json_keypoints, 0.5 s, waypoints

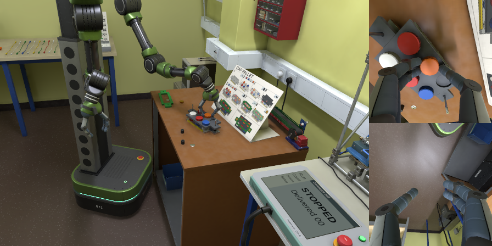R 207 -467 116, 16 0 -99, 55 83 9, 50, tips 0 -34 146, 12 33 146, -12 33 146. L 644 -36 59, -4 -1 -100, 99 9 -4, 34, tips 0 25 145, 12 -26 146, -12 -26 146. Base. Camera 835 -1460 826, -19 84 -50, 97 24 4
{"right": {"points": [187.9, -467.2, 234.4, 187.4, -495.9, 112.8, 226.0, -437.9, 119.1], "thumb": [0.0, -34.0, 145.7], "index": [11.5, 33.1, 146.4], "middle": [-11.5, 33.1, 146.4]}, "left": {"points": [649.0, -34.4, 178.4, 670.8, -33.4, 57.3, 616.7, -38.6, 59.7], "thumb": [0.0, 25.5, 145.0], "index": [11.5, -26.1, 146.4], "middle": [-11.5, -25.9, 146.3]}, "base": [0.0, 0.0, 0.000]}

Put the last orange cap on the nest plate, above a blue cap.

{"right": {"points": [187.8, -467.1, 234.5, 187.4, -496.0, 112.9, 226.0, -438.0, 119.1], "thumb": [0.0, -33.9, 145.9], "index": [11.5, 33.4, 146.4], "middle": [-11.5, 33.4, 146.4]}, "left": {"points": [640.1, -21.4, 223.9, 667.4, -19.3, 102.5, 602.2, -26.6, 105.5], "thumb": [0.0, 31.6, 145.0], "index": [11.5, -30.8, 146.4], "middle": [-11.5, -31.1, 146.3]}, "base": [0.1, -0.2, 0.000]}
